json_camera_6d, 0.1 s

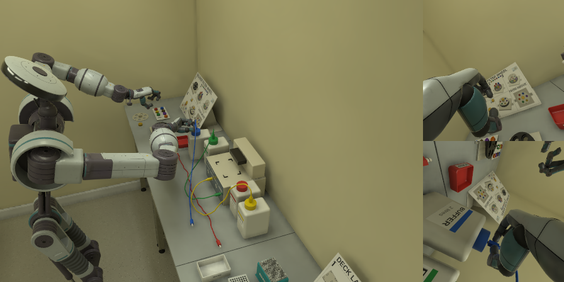R -89 -88 2217, 98 4 21, -15 -56 81, 1, tips 25 42 133, 27 71 135, 9 56 78. L -359 -242 2397, 46 51 73, -69 72 -7, 16, tips 24 -33 133, 26 -84 135, 9 -54 93. Base. Camera 1394, 0 -83 -56
{"right": {"position": [-0.089, -0.088, 2.217], "rotation": [-0.150, 0.825, 0.545, -0.153, -0.564, 0.811], "gripper": 0.001, "thumb": [0.025, 0.042, 0.133], "index": [0.027, 0.071, 0.135], "middle": [0.009, 0.056, 0.078]}, "left": {"position": [-0.359, -0.242, 2.397], "rotation": [0.558, 0.477, -0.679, -0.694, 0.717, -0.067], "gripper": 0.016, "thumb": [0.024, -0.033, 0.133], "index": [0.026, -0.084, 0.135], "middle": [0.009, -0.054, 0.093]}, "base": [0.000, 0.000, 0.000]}

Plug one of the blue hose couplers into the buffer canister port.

{"right": {"position": [-0.088, -0.084, 2.219], "rotation": [-0.149, 0.827, 0.543, -0.154, -0.562, 0.813], "gripper": 0.000, "thumb": [0.025, 0.042, 0.133], "index": [0.027, 0.071, 0.135], "middle": [0.009, 0.056, 0.078]}, "left": {"position": [-0.358, -0.242, 2.398], "rotation": [0.558, 0.477, -0.680, -0.694, 0.717, -0.067], "gripper": 0.017, "thumb": [0.024, -0.033, 0.134], "index": [0.026, -0.084, 0.135], "middle": [0.009, -0.054, 0.093]}, "base": [0.000, 0.000, 0.000]}
